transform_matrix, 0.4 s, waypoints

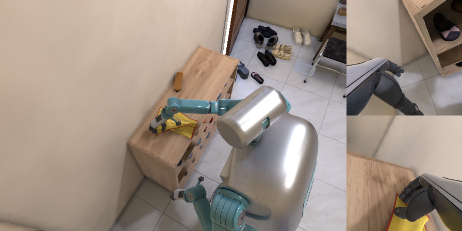R 644 -50 639, 0 0 -100, 70 71 0, 23, tips 15 28 124, 21 66 125, 4 66 125. L 342 191 543, -19 -7 -98, -92 -33 20, 96, tips 15 12 123, 21 -106 124, 4 -106 125. Camera 169 425 1853, 32 -42 -85, -86 -51 -7
right matrix: -0.713 0.702 -0.001 0.644 0.702 0.713 -0.002 -0.050 -0.001 -0.002 -1.000 0.639; gripper: 0.023; thumb: 0.015 0.028 0.124; index: 0.021 0.066 0.125; middle: 0.004 0.066 0.125
left matrix: 0.338 -0.921 -0.192 0.342 -0.941 -0.330 -0.070 0.191 0.001 0.204 -0.979 0.543; gripper: 0.096; thumb: 0.015 0.012 0.123; index: 0.021 -0.106 0.124; middle: 0.004 -0.106 0.125

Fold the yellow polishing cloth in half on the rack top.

right matrix: -0.713 0.701 0.000 0.643 0.701 0.713 -0.002 -0.050 -0.001 -0.001 -1.000 0.631; thumb: 0.015 0.029 0.124; index: 0.021 0.065 0.125; middle: 0.004 0.065 0.125
left matrix: 0.335 -0.922 -0.192 0.342 -0.942 -0.328 -0.068 0.191 0.000 0.204 -0.979 0.543
